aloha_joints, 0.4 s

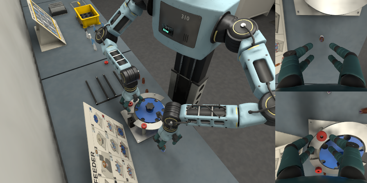R joints 40 29 -75 109 -134 92 87, 347 -57 948, 0 0 -100, -97 22 0, 40, tips 19 -28 131, 19 28 131, -19 28 131, -19 -28 131. L joints 64 56 -93 113 65 -73 43, 390 209 964, 0 0 -100, -95 31 0, 40, tips 19 28 131, 19 -29 131, -19 -28 131, -19 28 131. Torso joints 877. Base. Camera 742 396 1753, -46 -47 -76, -70 71 -2
[1.110, 0.982, -1.632, 1.979, 1.143, -1.273, 0.755, 0.36, 0.019, 0.028, 0.131, 0.019, -0.029, 0.131, -0.019, -0.028, 0.131, -0.019, 0.028, 0.131, 0.706, 0.505, -1.315, 1.907, -2.333, 1.610, 1.512, 0.36, 0.019, -0.028, 0.131, 0.019, 0.028, 0.131, -0.019, 0.028, 0.131, -0.019, -0.028, 0.131, 0.877, 0.000, 0.000, 0.000]

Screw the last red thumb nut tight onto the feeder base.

[1.110, 0.982, -1.632, 1.979, 1.143, -1.273, 0.755, 0.36, 0.019, 0.028, 0.131, 0.019, -0.029, 0.131, -0.019, -0.028, 0.131, -0.019, 0.028, 0.131, 0.717, 0.510, -1.303, 1.929, -2.317, 1.632, 1.518, 0.36, 0.018, -0.028, 0.131, 0.019, 0.028, 0.131, -0.019, 0.027, 0.131, -0.019, -0.028, 0.131, 0.877, 0.000, 0.000, 0.000]
